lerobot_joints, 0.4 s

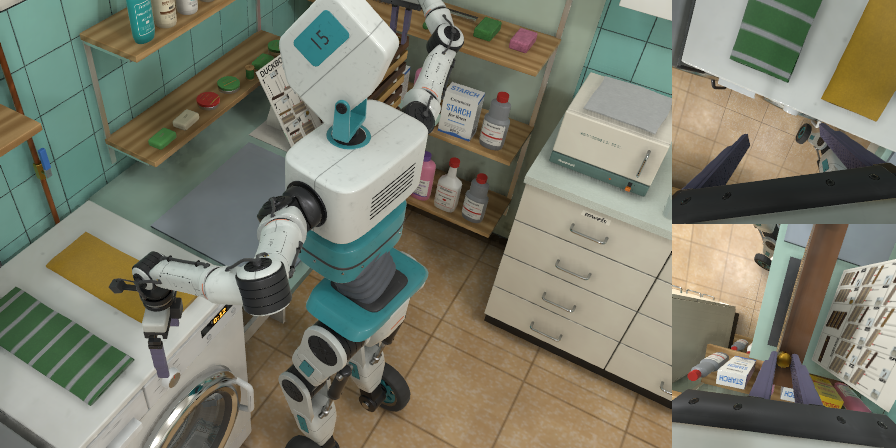R joints 127 71 -103 48 -96 114 -131, 390 -662 1141, 0 0 -100, 96 27 0, 25. L joints 55 136 -78 130 101 -65 35, 150 517 947, 0 0 -100, 64 -77 -1, 128. Torso joints 384. Base. Camera -671 1008 2254, 43 -57 -71, -77 -64 5
{"right_j1.pos": 126.8, "right_j2.pos": 70.6, "right_j3.pos": -102.6, "right_j4.pos": 48.0, "right_j5.pos": -96.4, "right_j6.pos": 114.3, "right_j7.pos": -131.2, "right_grip.pos": 20, "left_j1.pos": 55.0, "left_j2.pos": 135.8, "left_j3.pos": -77.8, "left_j4.pos": 130.2, "left_j5.pos": 100.8, "left_j6.pos": -64.6, "left_j7.pos": 34.8, "left_grip.pos": 100, "t1.pos": 383.9, "forward.pos": 0.0, "left.pos": 0.0, "turn_left.pos": 0.0}

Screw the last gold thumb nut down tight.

{"right_j1.pos": 126.2, "right_j2.pos": 70.8, "right_j3.pos": -101.6, "right_j4.pos": 48.2, "right_j5.pos": -96.8, "right_j6.pos": 114.4, "right_j7.pos": -113.7, "right_grip.pos": 17, "left_j1.pos": 55.0, "left_j2.pos": 135.8, "left_j3.pos": -77.8, "left_j4.pos": 130.2, "left_j5.pos": 100.8, "left_j6.pos": -64.6, "left_j7.pos": 34.8, "left_grip.pos": 100, "t1.pos": 383.9, "forward.pos": -0.1, "left.pos": 0.0, "turn_left.pos": 0.0}
